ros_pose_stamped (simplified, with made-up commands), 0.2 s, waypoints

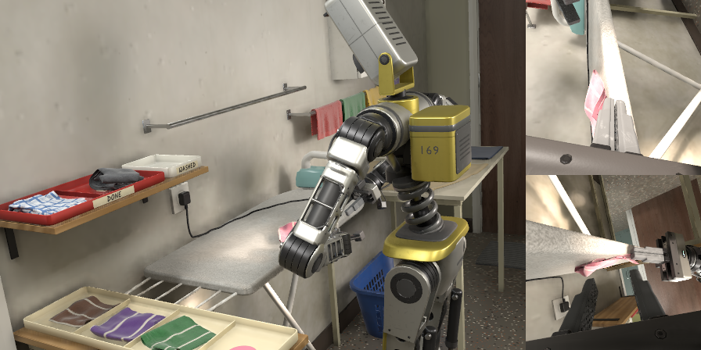R 307 -176 926, 34 85 -41, -93 37 0, 40. L 317 -21 883, 68 -69 -24, -4 30 -95, 1. Base. Camera -522 1469 1513, 55 -80 -24, -83 -54 -10
right_pose: {position: {x: 0.3073, y: -0.1761, z: 0.9262}, orientation: {x: -0.471, y: 0.694, z: 0.305, w: 0.452}}
right_gripper: {position: 0.0399}
left_pose: {position: {x: 0.3167, y: -0.0213, z: 0.8830}, orientation: {x: -0.231, y: 0.754, z: -0.547, w: 0.281}}
left_gripper: {position: 0.0013}
base: {forward: 0.0000, left: 0.0000, turn_left: 0.000}

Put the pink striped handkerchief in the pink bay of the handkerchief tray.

left_pose: {position: {x: 0.3127, y: -0.0213, z: 0.8841}, orientation: {x: -0.232, y: 0.754, z: -0.546, w: 0.281}}
left_gripper: {position: 0.0005}
base: {forward: 0.0001, left: -0.0001, turn_left: 0.000}
